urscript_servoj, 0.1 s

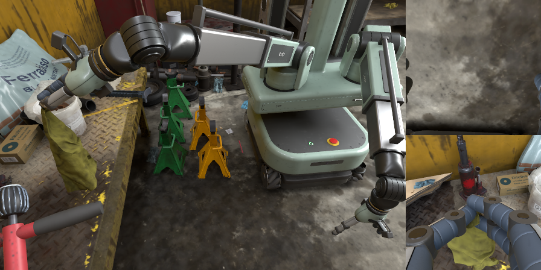R joints 44 112 272 -47 -70 144, 490 -835 758, -8 -88 -46, -99 12 -6, 0, tips 0 -6 146, 12 1 147, -12 5 148. L joints -20 72 157 0 -72 110, 566 -18 196, 0 0 -100, 0 -100 0, 126, tips 0 75 145, 12 -74 147, -12 -74 147. Torso joints 106. Camera 916 -546 1024, -73 3 -68, 8 100 -4
servoj([0.7727, 1.9507, 0.272, -0.8270, -1.2186, 2.5148]) # right
rq_move(255) # right
set_thumb([0.000, -0.006, 0.146]) # right
set_index([0.012, 0.001, 0.147]) # right
set_middle([-0.012, 0.005, 0.148]) # right
servoj([-0.3494, 1.2618, 0.157, -0.0005, -1.2619, 1.9203]) # left
rq_move(0) # left
set_thumb([0.000, 0.075, 0.145]) # left
set_index([0.012, -0.074, 0.147]) # left
set_middle([-0.012, -0.074, 0.147]) # left
set_torso([0.106])

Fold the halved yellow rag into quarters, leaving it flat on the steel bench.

set_thumb([0.000, 0.004, 0.141]) # right
set_index([0.012, -0.005, 0.144]) # right
set_middle([-0.012, -0.005, 0.143]) # right
